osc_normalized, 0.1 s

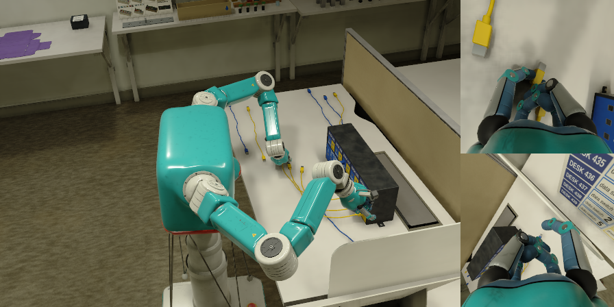R 531 -336 1024, 64 0 -77, -77 0 -64, 0, tips 0 17 97, 19 0 123, 0 -16 71, -18 0 123. L 382 366 723, 24 60 -76, 28 71 64, 0, tips 0 -17 96, 13 0 121, 0 16 69, -12 0 121. Base. Camera 94 -1360 2014, 2 82 -58, 99 -8 -7

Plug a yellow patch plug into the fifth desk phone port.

[0.000, 0.000, 0.000, 0.000, 0.000, 0.000, 1.00, 0.000, 0.000, 0.000, 0.000, 0.000, 0.000, 0.000, 0.000, 0.000, 0.000, 0.000, 0.000, 0.000, 0.000, 0.000, 0.000, 0.000, 0.000, 1.00, 0.000, 0.000, 0.000, 0.000, 0.000, 0.000, 0.000, 0.000, 0.000, 0.000, 0.000, 0.000, 0.000, 0.000, 0.000]
